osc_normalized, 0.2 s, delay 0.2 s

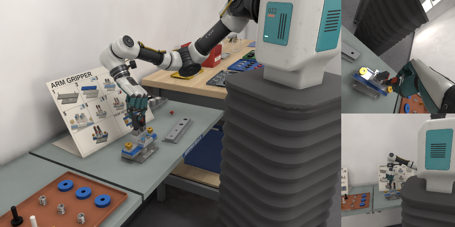R 371 -310 163, 18 11 -98, -49 87 1, 9, tips 15 30 124, 15 64 125, 6 44 66, -10 42 58, -22 41 53. Base. Camera 747 564 591, -47 -79 -41, -86 51 -1

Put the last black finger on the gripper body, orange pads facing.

[0.006, -0.001, -0.028, 0.000, 0.000, 0.000, 1.00, 0.000, 0.000, 0.000, 0.000, 0.000, 0.000, 0.000, 0.000, 0.000, 0.000, 0.000, 0.000, 0.000, 0.000, 0.000, 0.000, 0.000, 0.000]
